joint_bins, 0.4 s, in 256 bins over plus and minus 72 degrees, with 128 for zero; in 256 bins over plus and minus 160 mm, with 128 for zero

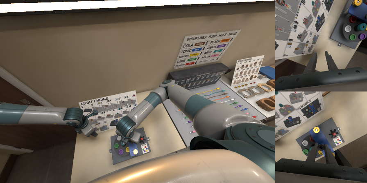R joints 60 14 -104 135 -126 96 -18, 282 -14 147, 0 0 -100, -64 -77 0, 29. L joints 86 43 -126 132 -120 64 -141, 398 213 148, 0 -1 -100, -85 -53 0, 35. Torso joints 943. Base. Camera 130 -21 814, 62 -18 -76, -28 -96 0

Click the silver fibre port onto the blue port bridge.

127 129 127 127 127 127 127 0 128 128 128 128 128 128 128 70 128 128 128 128
